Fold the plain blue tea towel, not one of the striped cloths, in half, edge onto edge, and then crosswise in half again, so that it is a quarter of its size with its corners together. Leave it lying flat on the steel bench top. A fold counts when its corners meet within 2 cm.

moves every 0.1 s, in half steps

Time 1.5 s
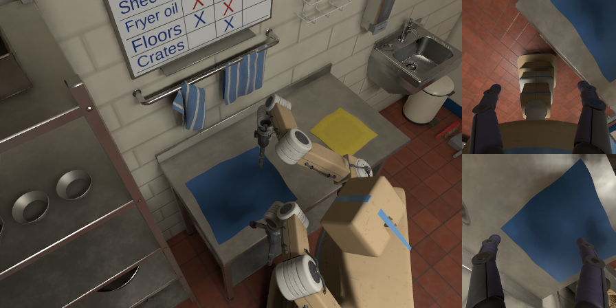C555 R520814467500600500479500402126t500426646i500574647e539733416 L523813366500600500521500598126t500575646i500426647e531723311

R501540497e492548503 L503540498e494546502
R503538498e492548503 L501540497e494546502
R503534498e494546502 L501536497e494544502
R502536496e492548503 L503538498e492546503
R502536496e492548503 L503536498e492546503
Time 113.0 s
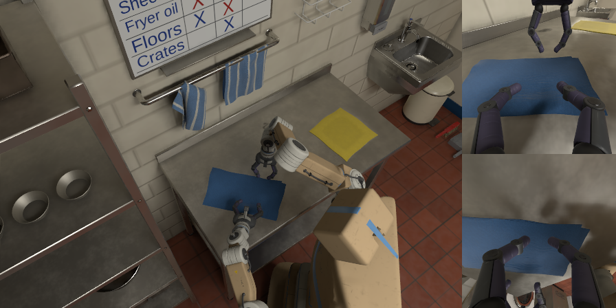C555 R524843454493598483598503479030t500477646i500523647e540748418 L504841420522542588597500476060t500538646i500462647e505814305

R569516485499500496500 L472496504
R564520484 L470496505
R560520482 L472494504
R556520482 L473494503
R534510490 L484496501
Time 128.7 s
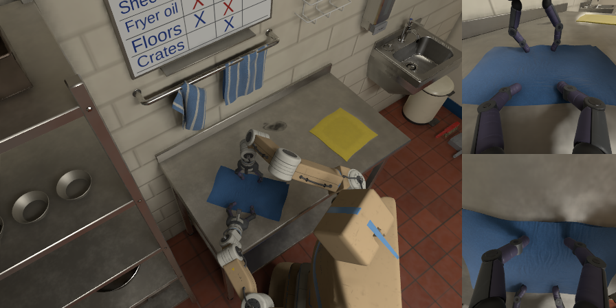C555 R504850456501600500597499476059t500476646i500551647e534757415 L497852422522542588597500475060t500539646i500462647e508815311

hold
hold
hold
Ri500509500
hold
hold
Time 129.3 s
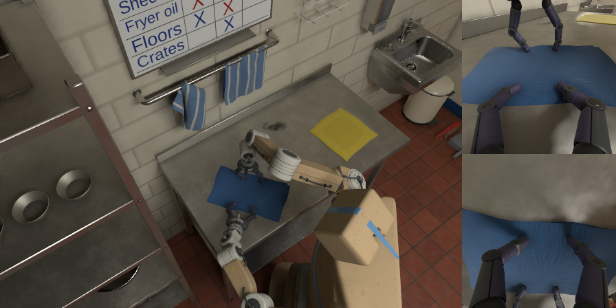C555 R504850456501600500597499476065t500476646i500558647e534757415 L497852422522542588597500475060t500539646i500462647e508815311

hold
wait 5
R505492497499500498500
R507478496499500503500
R505478497
R503488498 Li500498500
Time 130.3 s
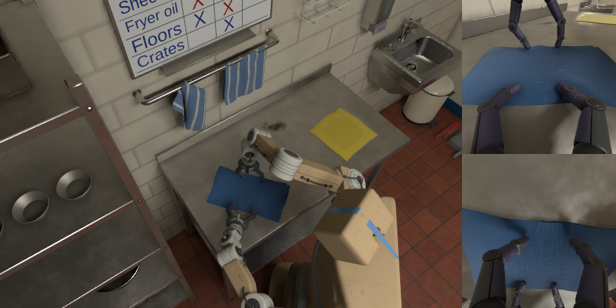C555 R505848456500600500597500476067t500476646i500560647e535755414 L497852422522542588597500475060t500539646i500462647e508815311

hold
hold
R509496496500506500500t500482500i500485499
R517496493500510500500t500478500i500485500 Lt500501501
R519498492500508500500
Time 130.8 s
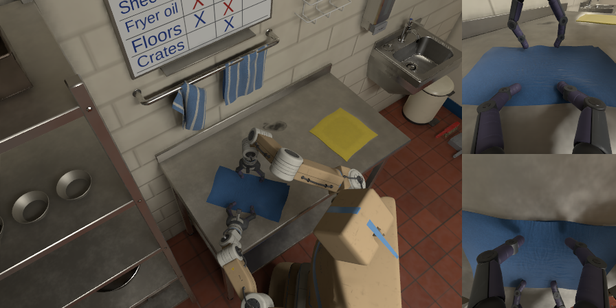C555 R506847455500600500596500472071t500462646i500550647e536754413 L497852422523542588597500475060t500539646i500462646e508815311

R517498493i500496500
R512498497t500497500
Li500499500
Lt500501500
hold
hold
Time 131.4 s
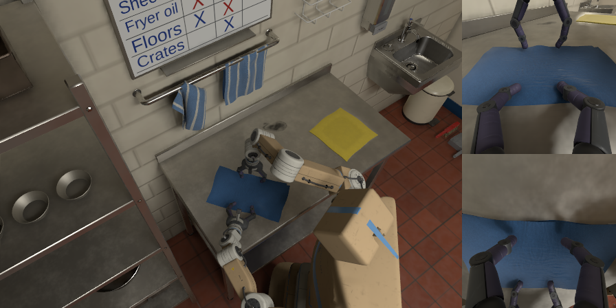C555 R508848455500600500596500471075t500454646i500546647e536754412 L497852422523542588597500475060t500539646i500462646e508814311

R502502496t500502500i500496500
R502506496t500508499i500488499e499502503
R501510497502500499500t500503500i500496500e498504504
R501510497t500499500i500502500
R501510497t500497500
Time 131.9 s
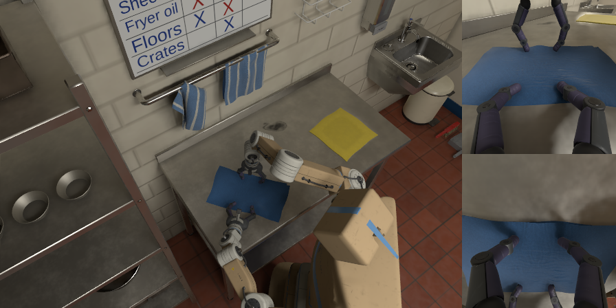C555 R508850455501600500596499471068t500457646i500541647e536754412 L497852422523542588597500475060t500539646i500462646e508815311

R503512498
R503508498 Lt500501500
R503508498 Li500499501
Ri500503501
Ri500503501
Rt500506500i500495501 Lt500495500i500506500
Rt500512501i500488501 Lt500488500i500512500
Li500512500
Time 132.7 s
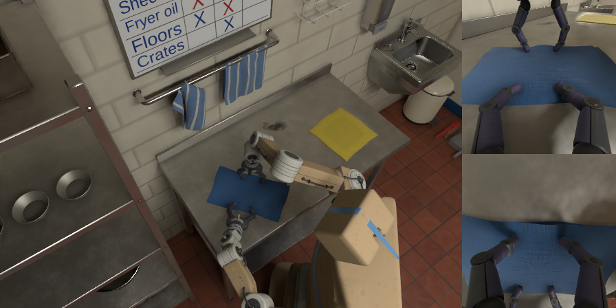C555 R508850455501600501596500471063t500461646i500540646e535755412 L497852422522542588597500475053t500535646i500465647e508815311

Rt500512500i500488500 Lt500499500i500502500
Rt500506499i500491499 Lt500488497i500518495
Rt500517496i500475494 Lt500477492i500533487
Rt500526491i500462486 Lt500470489i500541481
Rt500527490i500463484 Lt500477491i500529486
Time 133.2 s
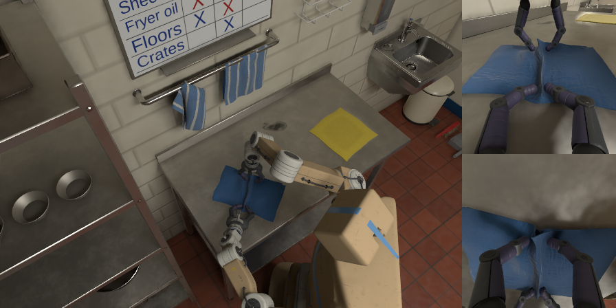C555 R508851455500600501596500471016t500481642i500513641e535755412 L497852422522542588597500475000t500512640i500495638e508815311

Rt500517495i500480493 Lt500490498i500511498
Rt500506501i500495501 Lt500496501i500503502
Rt500502502i500500503 Lt500498502i500500503
Rt500501502i500502503 Lt500499501i500498503
Rt500500502i500503503 Lt500500501i500497502
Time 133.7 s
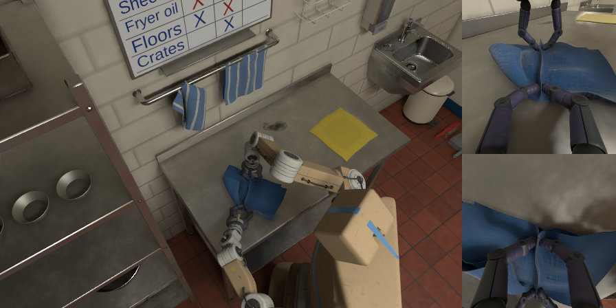C555 R508851455500600501596500471002t500489642i500507642e535755412 L497852422522542588597500475001t500511643i500493642e508815311

Rt500499502i500504503 Lt500501501i500497502
Rt500498502i500504503 Li500497502
Rt500497502 Lt500502502i500496502
Ri500504502 Lt500503502
hold
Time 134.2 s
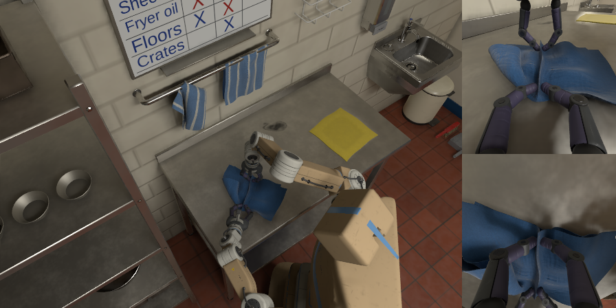C555 R508851455500600501596500471003t500490643i500509644e535755412 L497852422522542588597500475005t500511644i500490645e508815311

Ri500505502
Rt500496502 Li500498501
hold
Li500497501
Ri500505502
hold
Li500498501
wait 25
R503504498t500491504i500510504 Lt500508503i500493503
Rt500469508i500532508 L503502498t500530507i500471507
R503504498t500446506i500555505 Lt500553504i500449504
Rt500443501i500560501 Lt500554499i500446499
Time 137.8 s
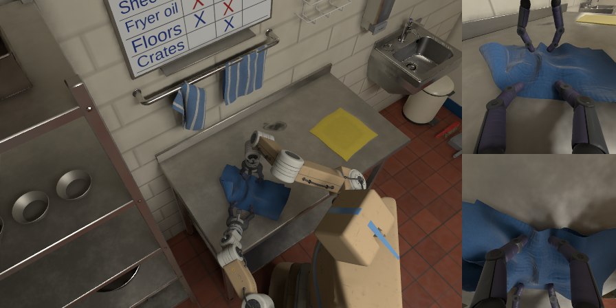C555 R508849455500600501596501471054t500461652i500530651e536754412 L497851422522541588597500475073t500546652i500456652e508815311

Rt500448493i500560493 L502506499t500542493i500453491
Rt500468489i500552486 Lt500531489i500464488
Rt500490496i500531486 Lt500523489i500475489
Rt500496499i500520489 Li500495498
Rt500503501i500497501 Lt500505497i500508504
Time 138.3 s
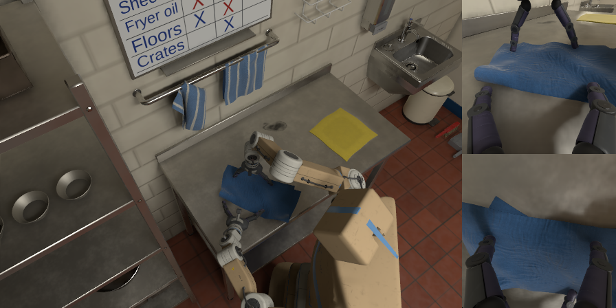C555 R508851455500600500596500471126t500418643i500593637e535755412 L497852422522542588597500475126t500588639i500415641e508815311

Rt500504502i500485508 Lt500497502i500512506
Rt500505502i500483509 Lt500493504i500509504
Rt500506503 Lt500491505
Rt500507503i500491504 Lt500491504i500503501
Rt500507503i500492503 Lt500491504
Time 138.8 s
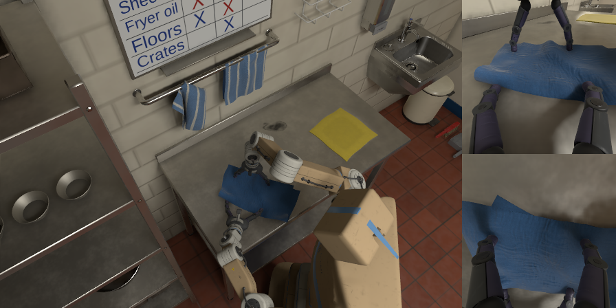C555 R508851455500600501596500471126t500422644i500578645e535755412 L498852422522542588597500475126t500580643i500426646e508815311

Rt500507503i500491503 Lt500492504
Rt500506503i500492504 Lt500493503
Rt500506503i500492504 Lt500494503
hold
Lt500496502
Rt500506502
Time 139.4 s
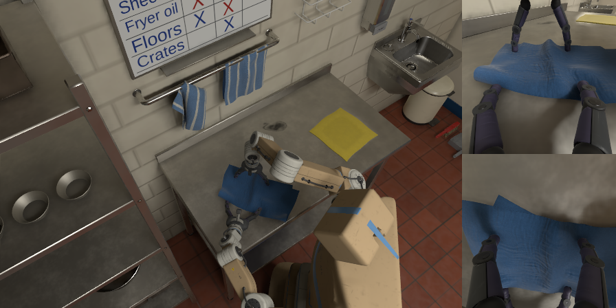C555 R508851455500600501596500471126t500426646i500574646e535755412 L498852422523542588597499475126t500574646i500426647e508814311

Ri500492502
Ri500492503
Ri500492502
R503504498
R503498498t500505502 L502494499
R503488498 L502484499
R503476498 L502472499
R503464498t500501500i500501500 L503462498t500501499
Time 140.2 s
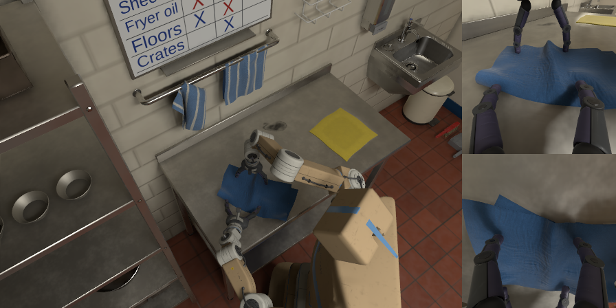C555 R508848455501600500596500471121t500430648i500568648e536754412 L497848422522542588597500475126t500571648i500426647e508814310

R502456496t500496499i500505499 L503456498t500503499
R502456496t500495498i500506498 L502456496t500503499e491474497
R503462498i500504499 L502462496
R502470499 L502472496
L503482498
